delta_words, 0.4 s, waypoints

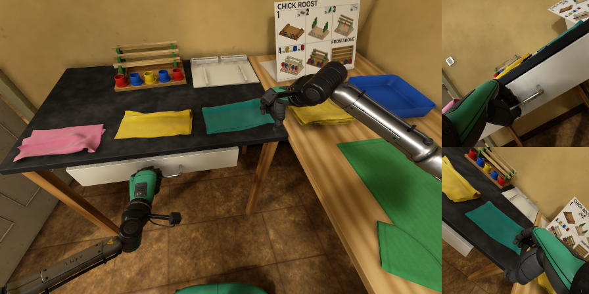R 151 389 440, -1 100 7, -29 -7 95, 58, tips 15 10 124, 21 83 126, 4 83 125, -12 83 122, -27 85 109. L -203 562 339, 1 77 64, 12 64 -76, 0, tips 15 -41 123, 19 -54 125, 4 -51 124, -13 -54 121, -28 -58 110. Base. Head -3 42. Camera 1280, 1 77 64, 100 -1 0

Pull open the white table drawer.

R near 1 open 1t500500500i500500500m500500500r500500500l500500500 L right 2 up 3 near 7 tipaway 0t503475488i500514493m501504498r500502499l501505499 B500500500
